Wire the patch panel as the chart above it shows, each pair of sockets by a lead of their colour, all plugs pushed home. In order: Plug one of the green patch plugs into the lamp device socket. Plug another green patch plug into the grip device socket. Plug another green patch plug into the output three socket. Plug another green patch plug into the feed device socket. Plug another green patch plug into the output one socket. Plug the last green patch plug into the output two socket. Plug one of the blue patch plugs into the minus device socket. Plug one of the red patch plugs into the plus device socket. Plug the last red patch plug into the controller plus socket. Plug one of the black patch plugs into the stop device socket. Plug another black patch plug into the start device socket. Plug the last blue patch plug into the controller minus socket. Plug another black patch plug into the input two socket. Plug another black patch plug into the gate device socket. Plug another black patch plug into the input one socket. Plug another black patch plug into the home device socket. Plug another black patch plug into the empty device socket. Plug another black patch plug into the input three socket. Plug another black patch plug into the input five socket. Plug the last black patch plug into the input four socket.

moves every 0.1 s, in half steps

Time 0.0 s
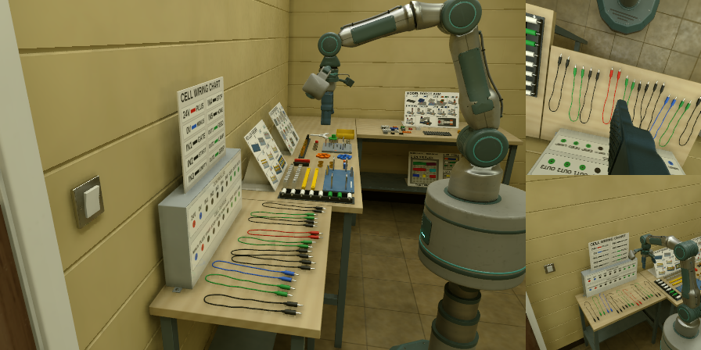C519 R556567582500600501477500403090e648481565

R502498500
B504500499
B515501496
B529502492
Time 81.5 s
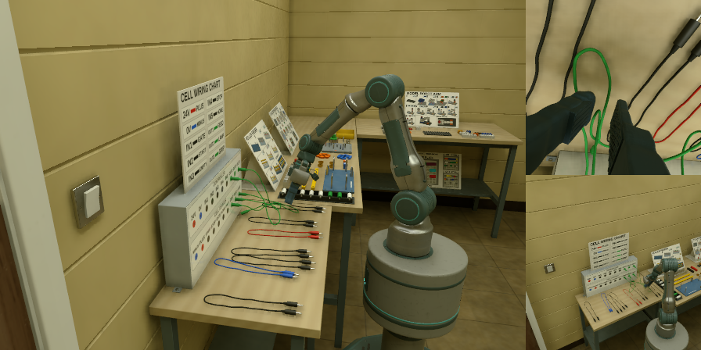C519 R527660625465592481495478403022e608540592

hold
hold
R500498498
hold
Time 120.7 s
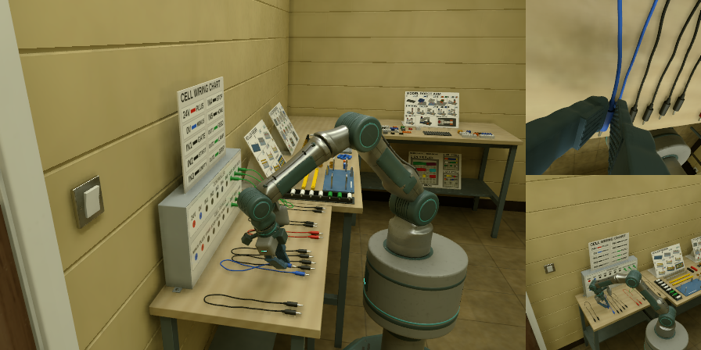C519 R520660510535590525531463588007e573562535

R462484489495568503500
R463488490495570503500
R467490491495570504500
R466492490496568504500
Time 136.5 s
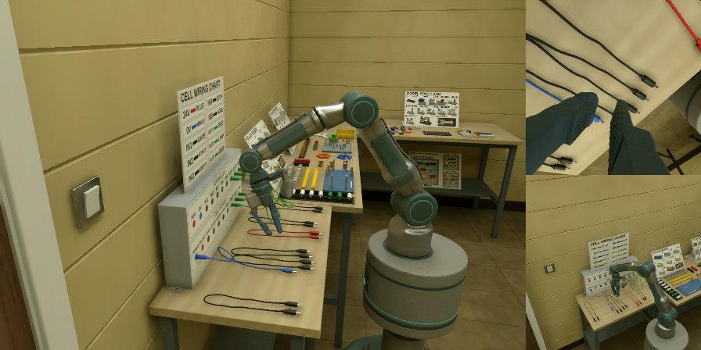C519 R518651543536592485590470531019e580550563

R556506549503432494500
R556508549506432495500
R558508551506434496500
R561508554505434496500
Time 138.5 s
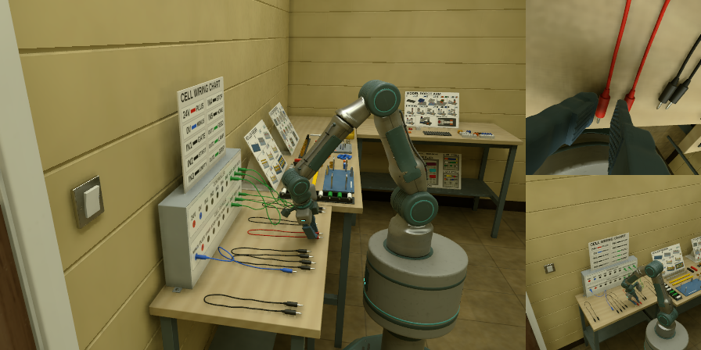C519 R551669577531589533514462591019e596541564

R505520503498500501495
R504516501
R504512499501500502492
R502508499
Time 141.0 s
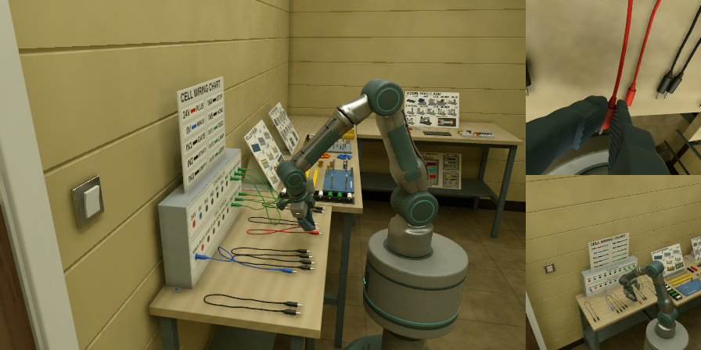C519 R546660571534590528525463589008e597541563

R442478448496556501500
R441486447495564502500
R446490451495566503500
R452492454495568504500
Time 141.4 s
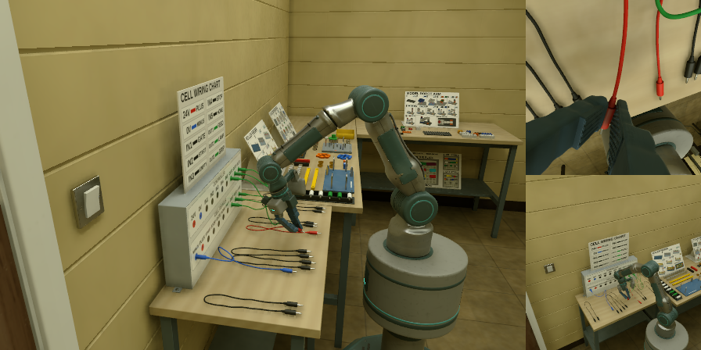C519 R533657560541591508564466569008e587546563

R454494456496568504500
R455494457496566505500
R454494456495566504500
R456494458496566505500
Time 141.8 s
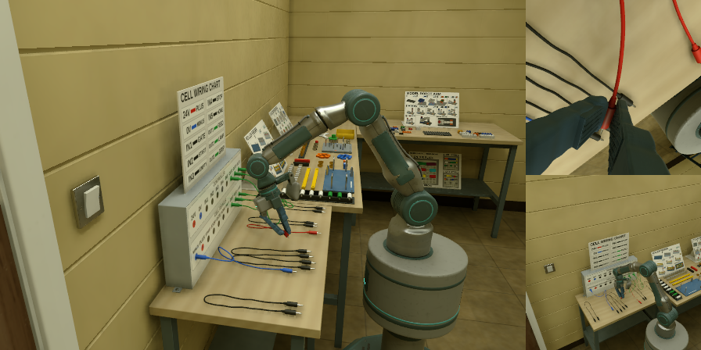C519 R523656550537592487590469531008e582549565

R456492461498566506500
R456492463499566506500
R456496463498566506500
R454498466498566506500
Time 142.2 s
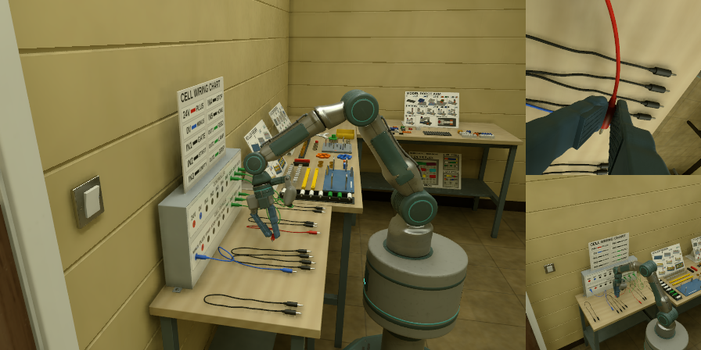C519 R513655542523593471595472485008e581549566

R454496467501566506500
R454494466502566506500
R455494467502566505500
R455492467501566506500
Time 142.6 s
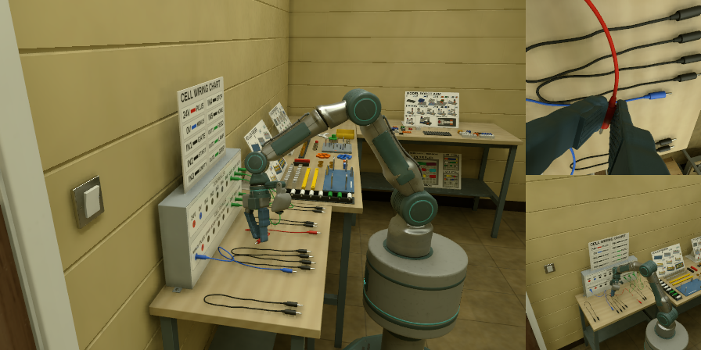C519 R502655535505594466577475441008e582548564

R454490467502564506500
R452490466503564506500
R448492466503566505500
R445494463505566503500
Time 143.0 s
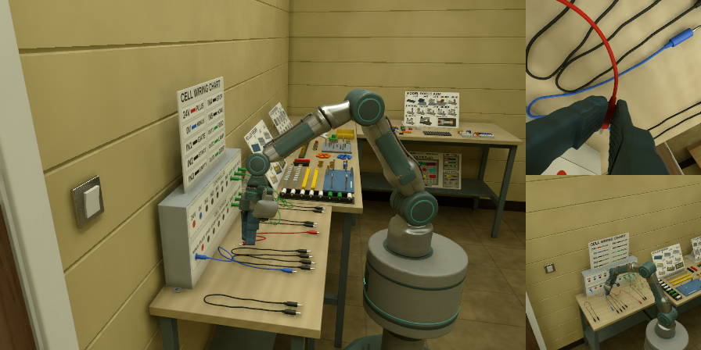C519 R491654528486595471541479411008e583548561

R443494462505566503500
R436492463503564503500
R434490463504560503500
R436492469504550502500
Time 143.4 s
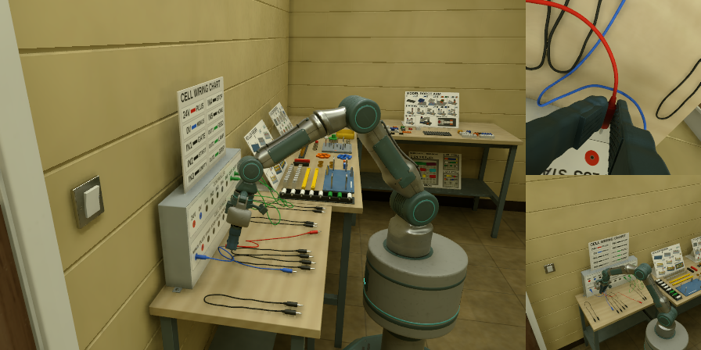C519 R477653520476596484497482402008e578552554

R443496476502538502500
R455500491500520502500
R468500502
R485498505
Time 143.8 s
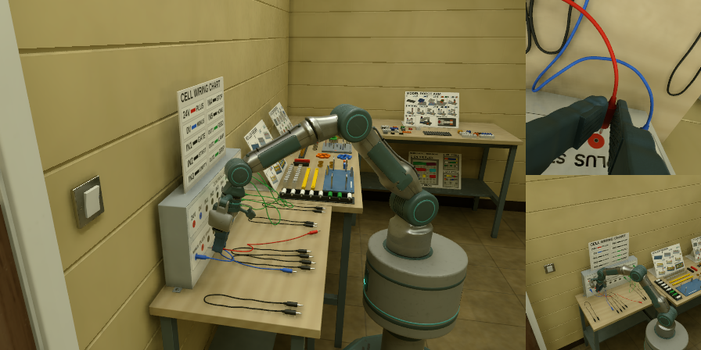C519 R468653518474596488485483403008e572558550

hold
R502496500
hold
R500498502
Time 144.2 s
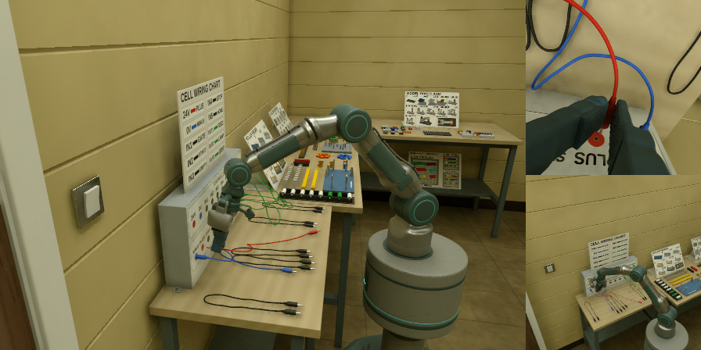C519 R467653518473596488485483403008e571558550

R497498505
R493498505
R491498504
R489498504
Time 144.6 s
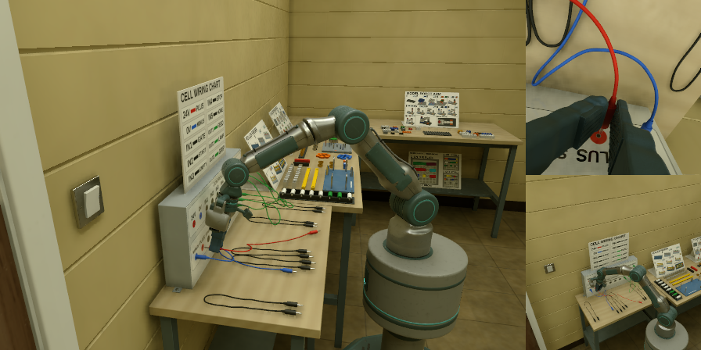C519 R465653518473596488485483403008e570560550

R487498505
R489498504
R493496504
hold
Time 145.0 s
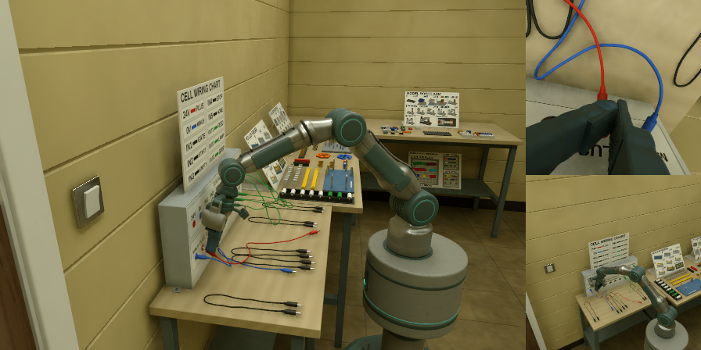C519 R463653519473596488485483403000e568561550

R502496502
hold
hold
hold
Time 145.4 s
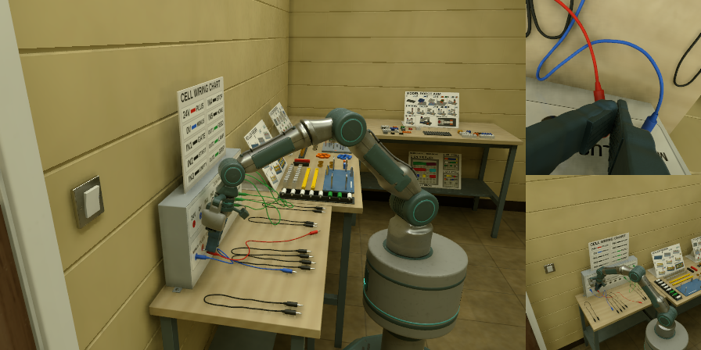C519 R463653519473596488485483403000e568561550

hold
hold
hold
R493498504
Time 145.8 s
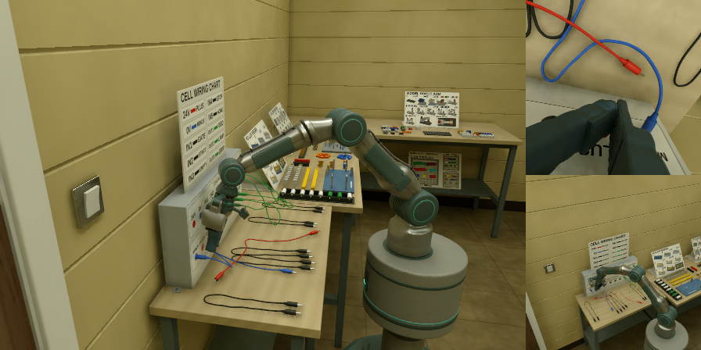C519 R463653519473596488485483403000e568561550

R483498506
R481498506
R487498505
hold
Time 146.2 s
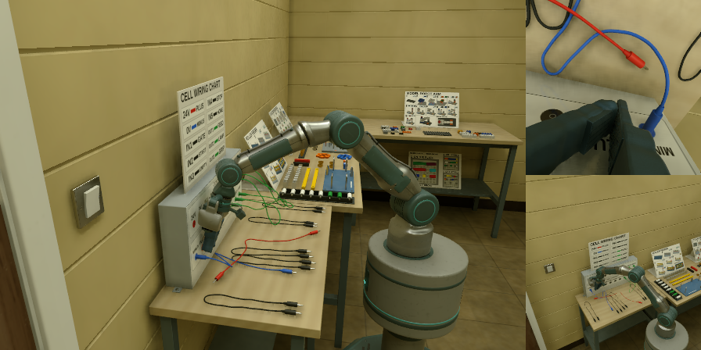C519 R460654520472595488485483403000e566563550

R496496503
R502494502
R508494500
hold
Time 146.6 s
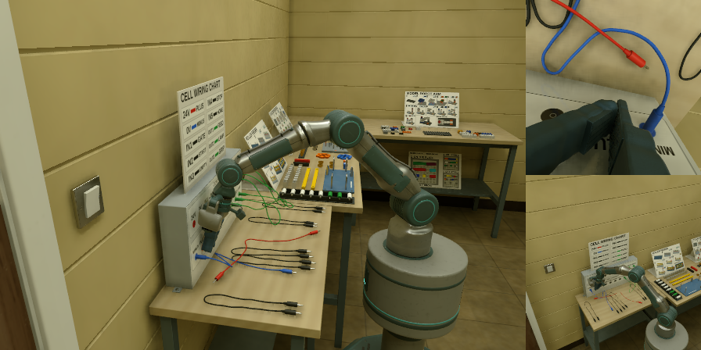C519 R460653520472595488485483403000e566563550

hold
hold
hold
R504494501500500498519
R506494501
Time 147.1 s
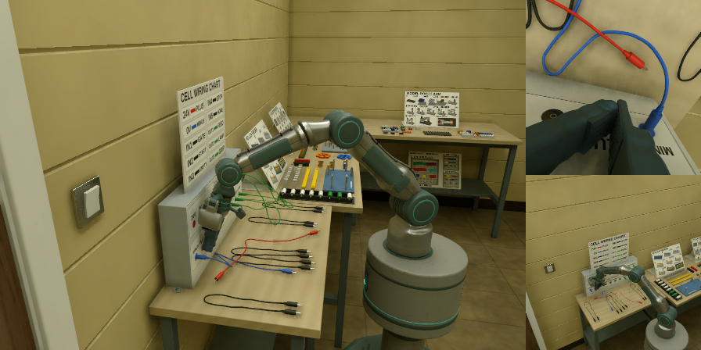C519 R460653520473595488485483403000e566563551

R508494500500500500500
R508498500
R514508497500504500500
R519518494500506500500
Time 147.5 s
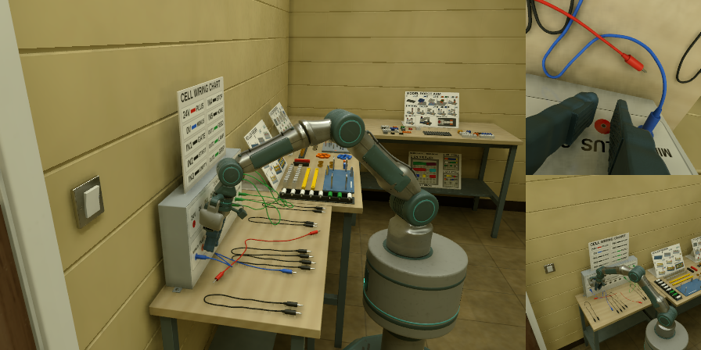C519 R462654519473596488483483403019e567562550

R515512495
hold
hold
R502498501500500500481
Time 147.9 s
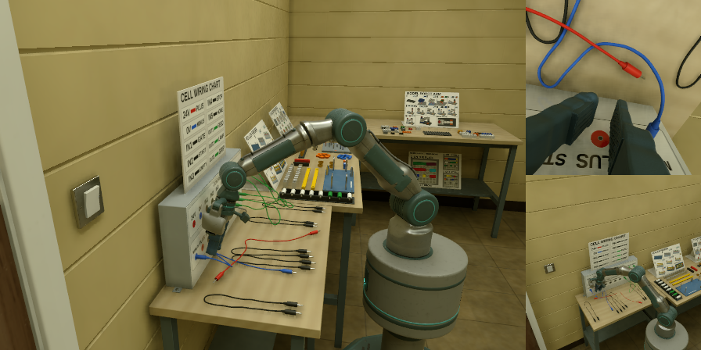C519 R463656519473596488482483403019e568562550

R502498501
hold
hold
R500496502
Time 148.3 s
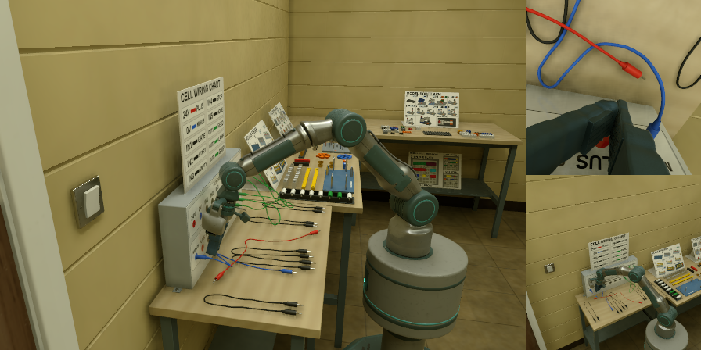C519 R463656519473596489482483403000e568562550

R495494503
R489494505
R487496505
R487498505
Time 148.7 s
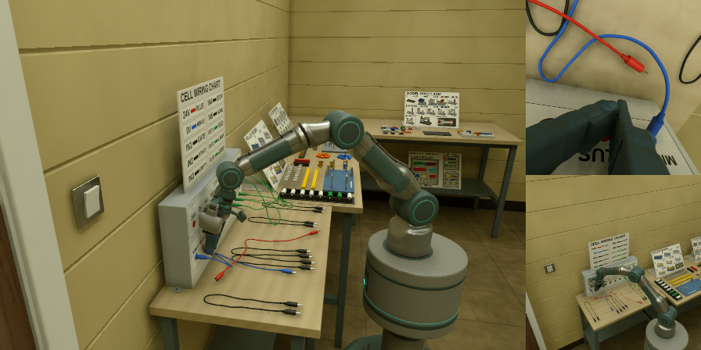C519 R460656519473596489482483403000e566563550

R493496504
hold
hold
R504494499500500500519
hold
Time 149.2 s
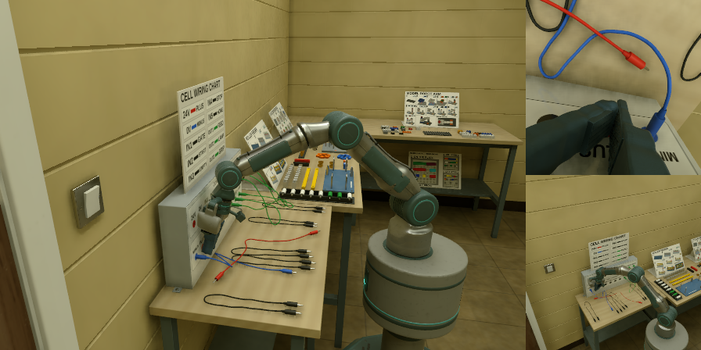C519 R460655519472595489482483403000e566564550

R506494501
R508496500
R510500498
R512502497
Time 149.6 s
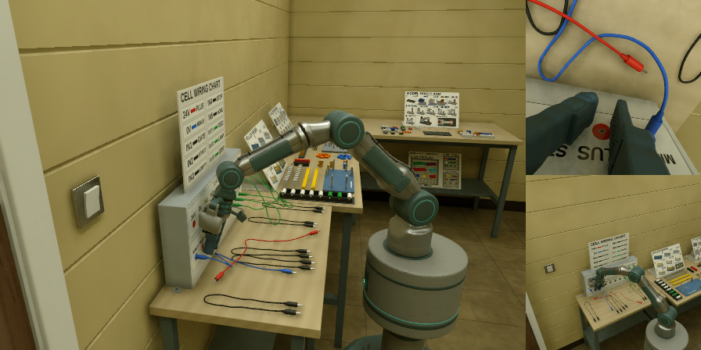C519 R461656519473596489482483403019e566563550

hold
hold
R504498501
R504498501498500500481
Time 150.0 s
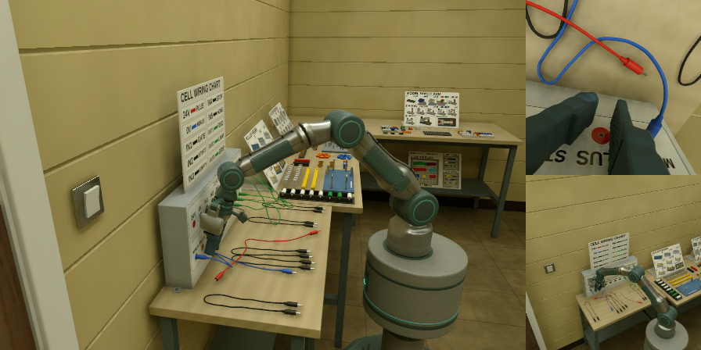C519 R462656519473596489482483403019e567563550

R502496501
hold
hold
hold
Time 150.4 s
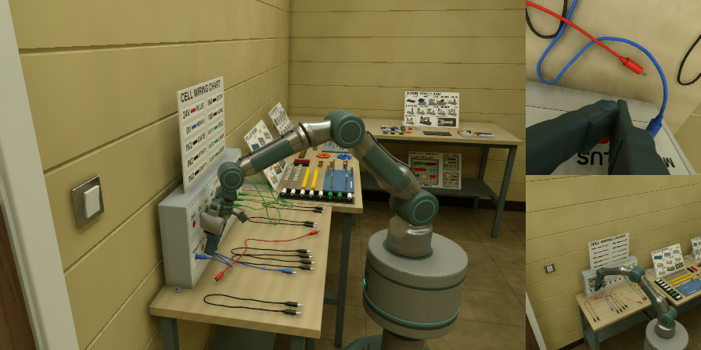C519 R462656519473595488482483403000e567562550

hold
R500496502
R497496503
R495496503
R493496504
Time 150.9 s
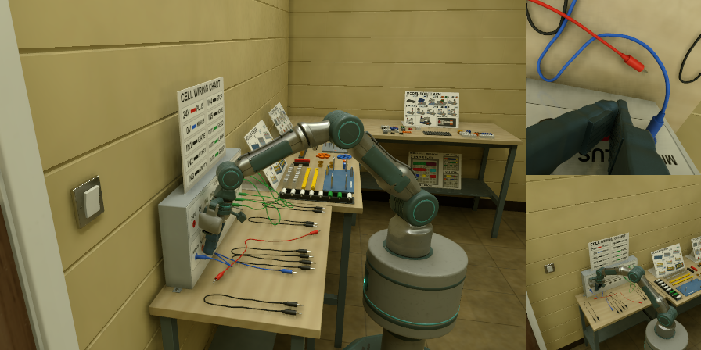C519 R460656519473595488482483403000e566563550

R495496503
hold
R502496500
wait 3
R497498503
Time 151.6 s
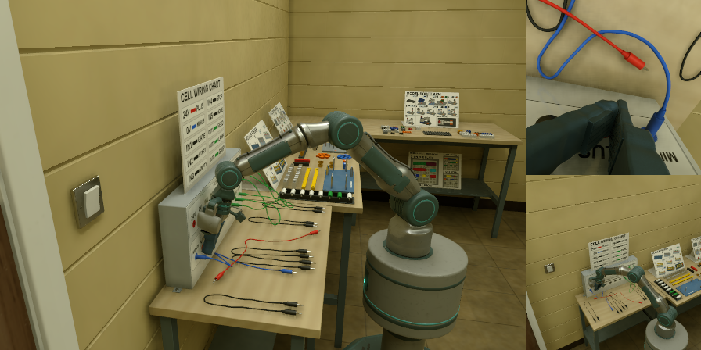C519 R460656519472595488482483403000e566564550

R491498504
hold
R492498502
hold
hold
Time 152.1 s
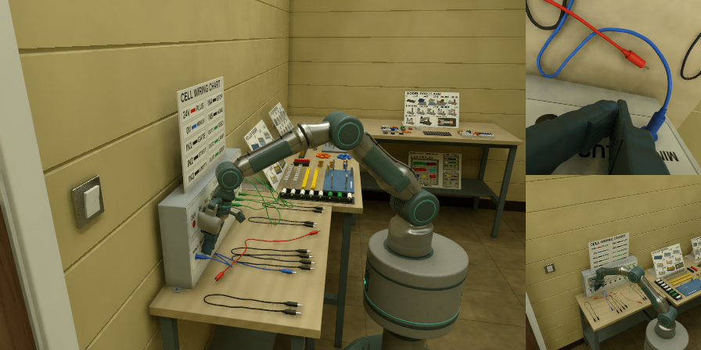C519 R459656519471595488482483403000e565564550

R494496501500500498519
R496496501
R498494500
R502496500
R510498500
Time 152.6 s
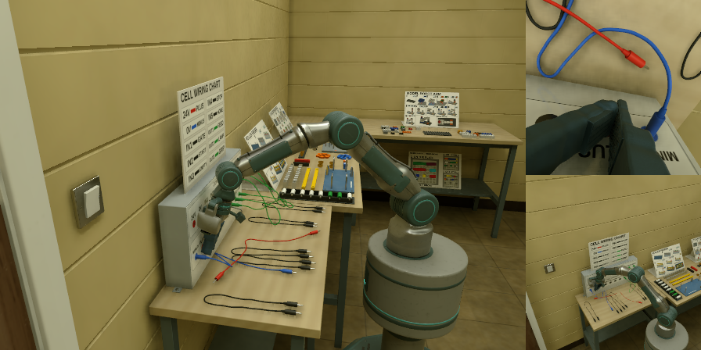C519 R459656519471595488482483403003e566564550

R520500497
hold
R509496502
hold
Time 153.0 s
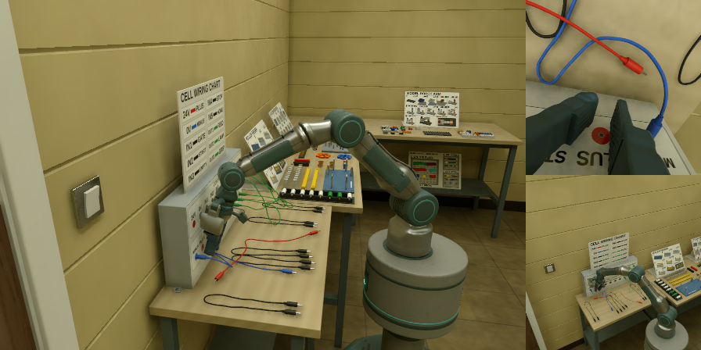C519 R462656519472595488482483403019e567562550

hold
hold
R504496501500500500481
hold
R502496500
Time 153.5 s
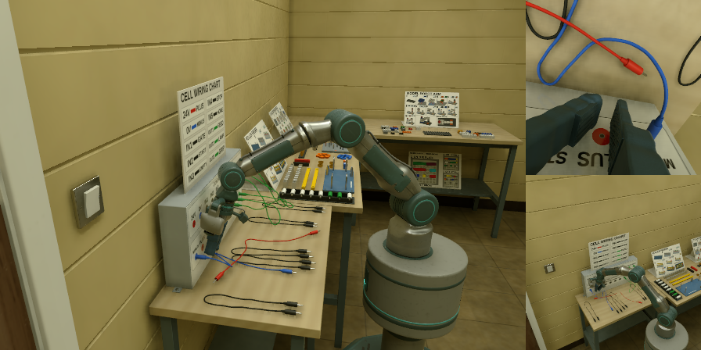C519 R462656519472595488482483403005e567562550

hold
hold
hold
R500496502
R497494503
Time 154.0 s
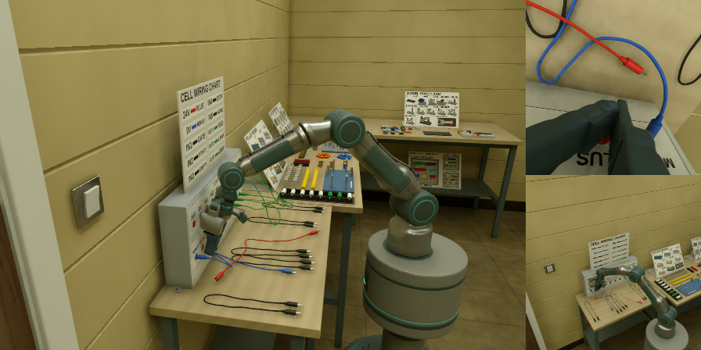C519 R461656519472595488482483403000e567562550

R493496504
R491496504
R495496503
hold
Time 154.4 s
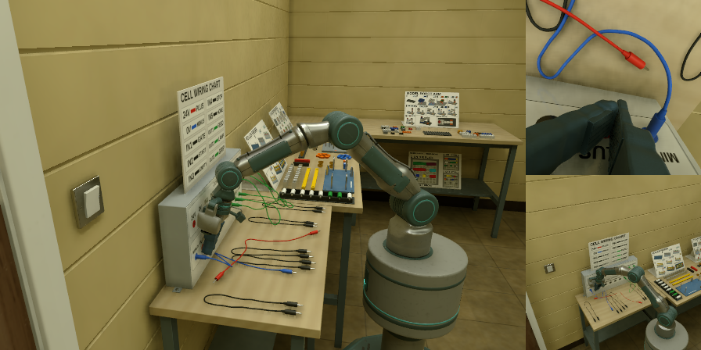C519 R460656519472595488482483403000e566564550

hold
R497496503
R491496504
hold
R492496502
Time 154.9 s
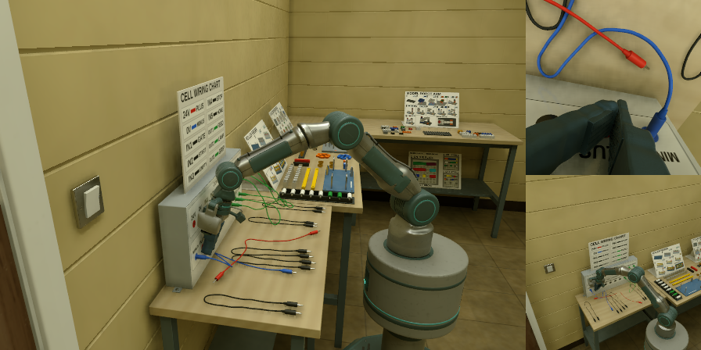C519 R459656519471595488482483403000e565564550

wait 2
R499496504500500498517
R506494507
R518478506500494498500
R537462508500482498500
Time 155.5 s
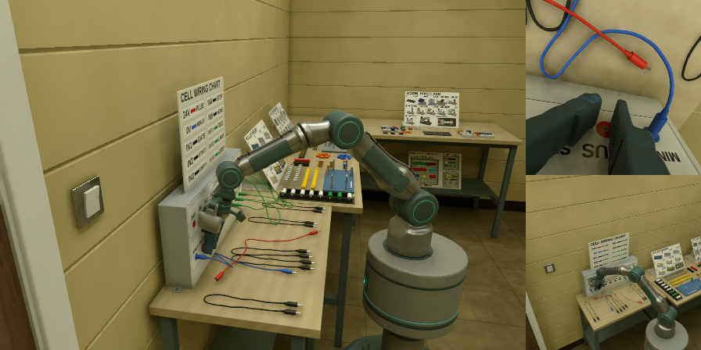C519 R460655520472595488483483403017e567562551

R559458516498462498500
R574470528496444499500
R573484536496434498500
R571492538496432498500
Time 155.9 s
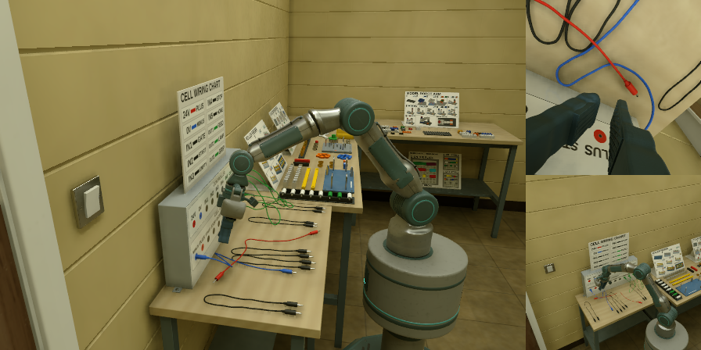C519 R474648525478595477519481404017e576554557

R565498536496432497505
R563498536497432497500
R559502535497430497500
R559504534496430495497
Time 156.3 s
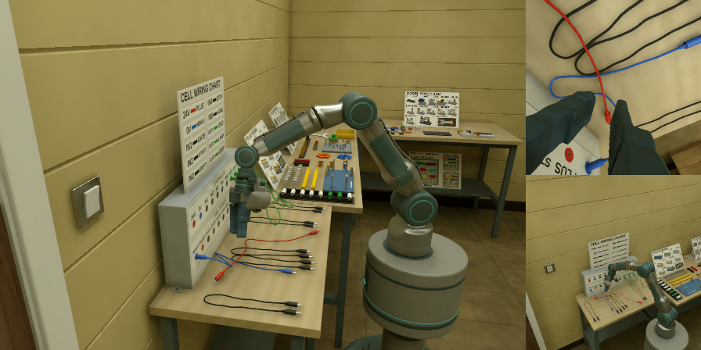C519 R487649532494594467563478426022e579551563

R557504533498432493500
R556504535500432494500
R553504534499432496500
R553502533499432494500
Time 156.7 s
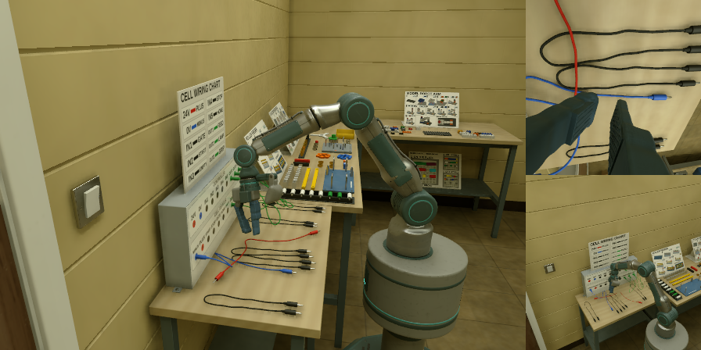C519 R498650538513594467591475466019e577552565

R551502534499430494500
R551504534500430494500
R551504534503432495500
R550502533504432496500
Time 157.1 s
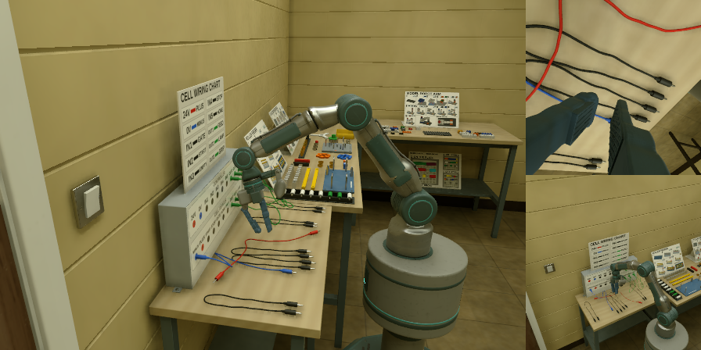C519 R509651545530593479595472514019e576552565

R550500534502430494500
R550502536503432495500
R549502537503432497500
R549502537504432497500
